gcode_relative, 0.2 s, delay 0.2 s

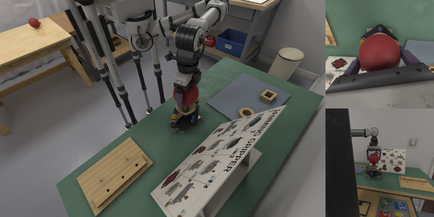R 610 -82 182, 0 0 -100, -26 97 0, 99. Base. Camera 887 -409 618, -51 38 -77, 67 73 -9

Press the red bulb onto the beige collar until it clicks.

G91 G1 X-0.6 Y0.1 Z-9.3 A0.0 B0.0 C0.0 S90.0
